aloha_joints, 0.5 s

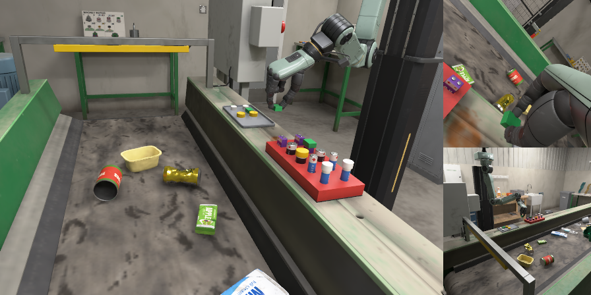R joints -37 5 108 -33 -83 30, 543 208 316, 9 -21 -97, 100 -2 9, 8, tips 19 36 148, 21 73 150, 8 54 76, -13 52 67. Torso joints 827. Base. Camera 997 1055 590, -29 -86 -41, -95 30 5
[-0.644, 0.080, 1.877, -0.583, -1.450, 0.518, 0.07, 0.019, 0.036, 0.148, 0.021, 0.073, 0.150, 0.008, 0.054, 0.076, -0.013, 0.052, 0.067, 0.827, 0.000, 0.000, 0.000]

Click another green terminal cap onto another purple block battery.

[-0.835, 0.163, 1.747, -0.676, -1.491, 0.725, 0.00, 0.022, 0.052, 0.144, 0.023, 0.059, 0.145, 0.008, 0.054, 0.076, -0.013, 0.052, 0.067, 0.827, 0.000, 0.000, 0.000]
